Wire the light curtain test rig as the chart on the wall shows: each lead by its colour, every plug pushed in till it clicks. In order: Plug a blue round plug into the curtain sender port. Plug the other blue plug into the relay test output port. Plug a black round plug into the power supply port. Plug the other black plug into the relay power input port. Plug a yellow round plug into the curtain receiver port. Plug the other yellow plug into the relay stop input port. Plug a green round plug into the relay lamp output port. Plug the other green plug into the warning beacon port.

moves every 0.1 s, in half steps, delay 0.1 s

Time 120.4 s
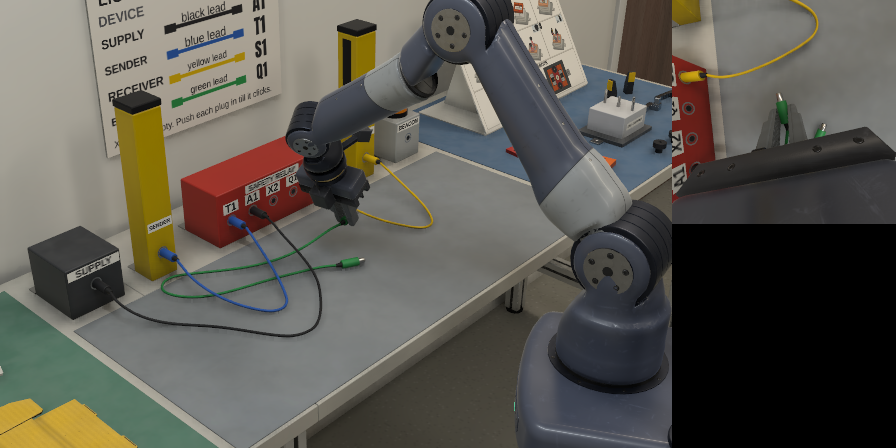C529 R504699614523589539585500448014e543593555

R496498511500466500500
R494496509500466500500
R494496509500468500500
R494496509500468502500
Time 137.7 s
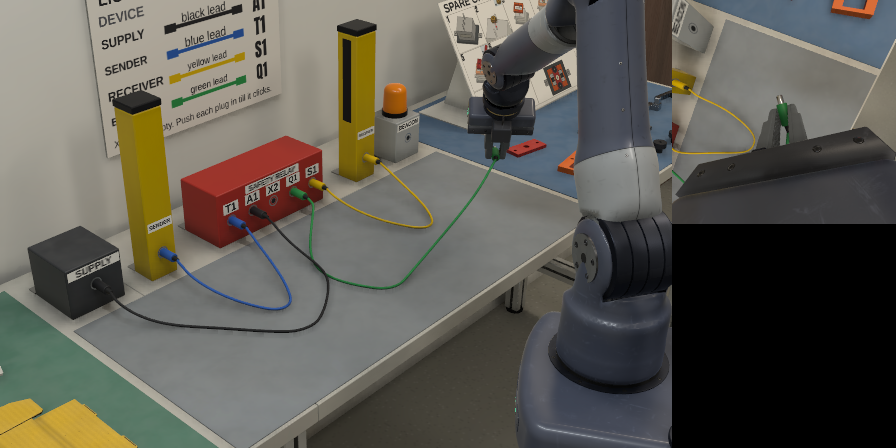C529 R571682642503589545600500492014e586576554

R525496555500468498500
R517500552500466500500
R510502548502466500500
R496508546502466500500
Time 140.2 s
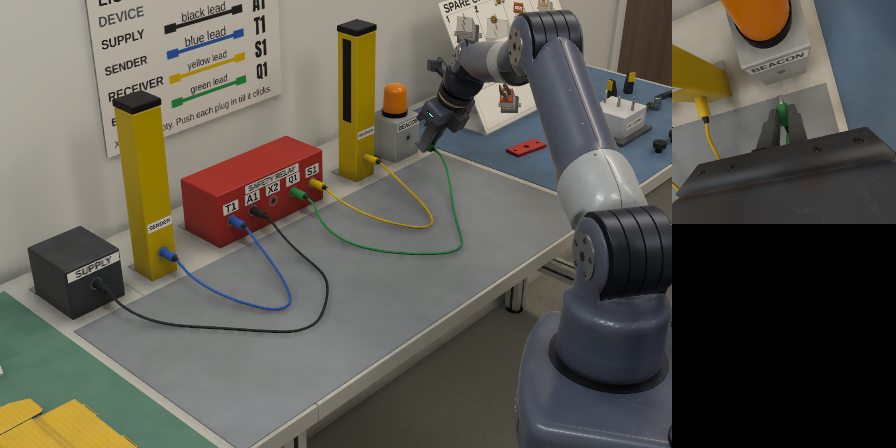C529 R544701692467589531569500572014e578615598

R501498506500498500500
R499498508
R498498510
R498498510
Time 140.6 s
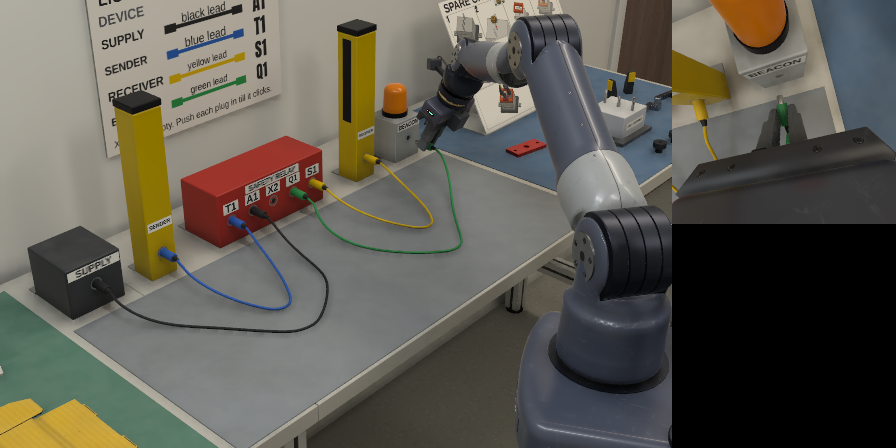C529 R544701694467589531568500573014e578617599

R500498510
R498498510
R496498509
R495498507
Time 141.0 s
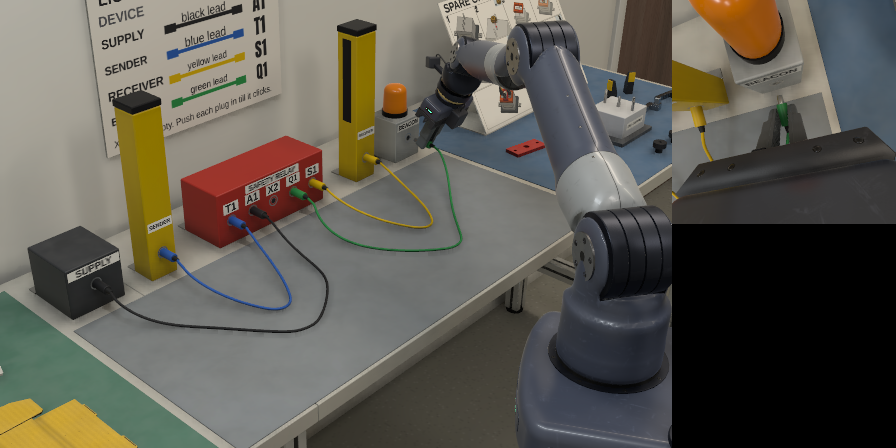C529 R543701697467589531568500573014e578620600

R493498507
R491498506
R491498504
R493498503
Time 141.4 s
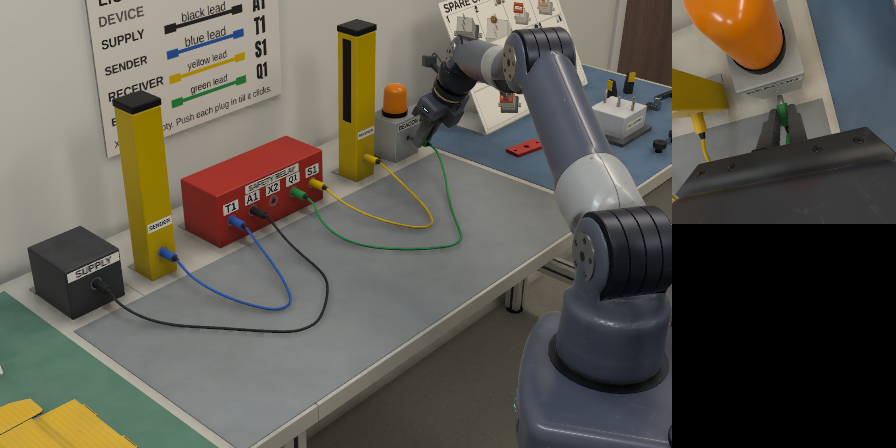C529 R542701698467589531568500573014e577623601

R495498503
R495498503
R495496503
R493498503
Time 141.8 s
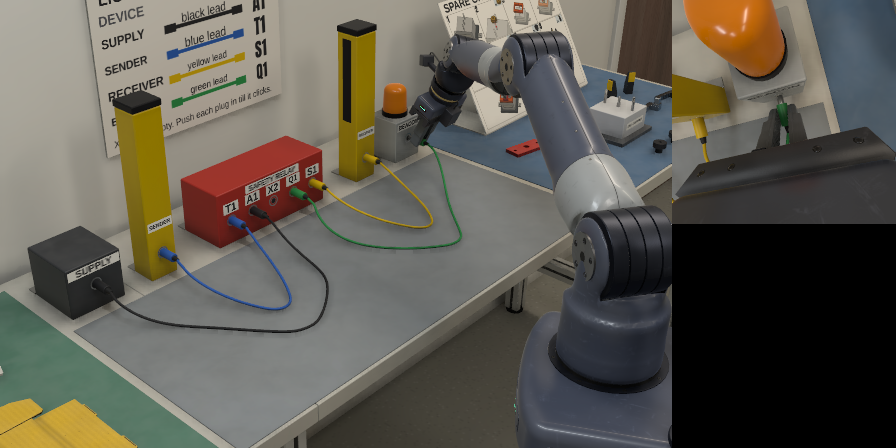C529 R541701700467589531568500573014e577625602

R493498503
R495496507
R495496507
R495498507
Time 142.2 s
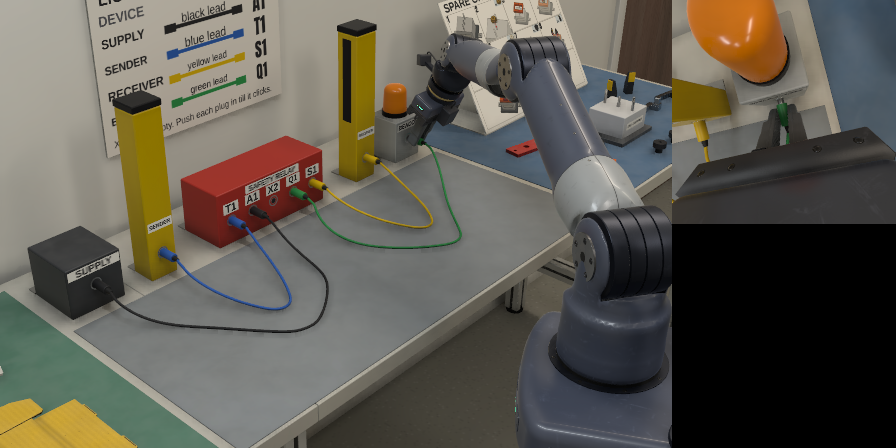C529 R540701700467589530568500573014e576627603

R492498509
R492496511
R492496511
R492498511
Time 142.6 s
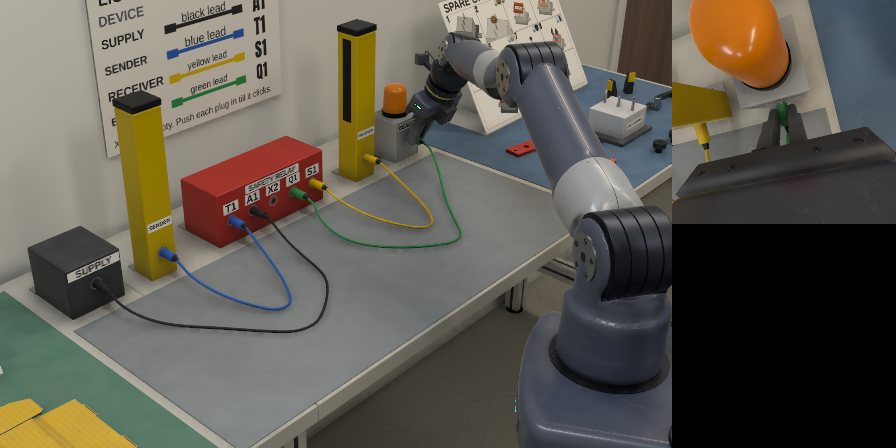C529 R539701701467590530568501573014e576629604

R492498511
hold
hold
R497498506
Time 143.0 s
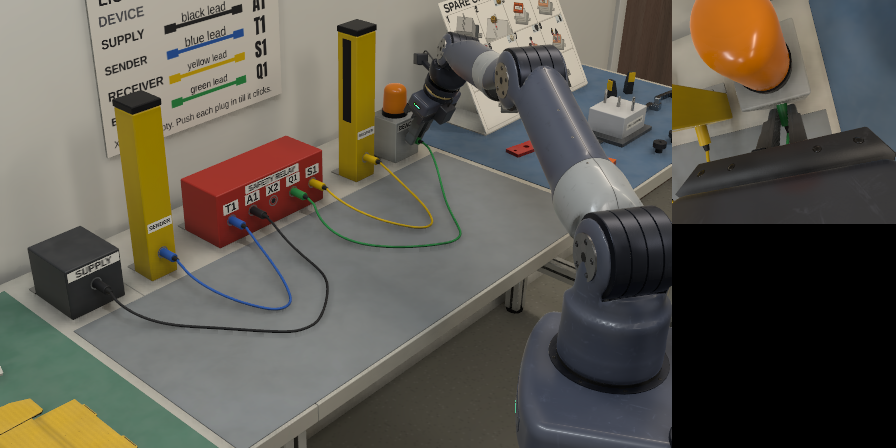C529 R538701702467590529568501573014e575631604

R502498502
R504498501
R504498499
R504498499
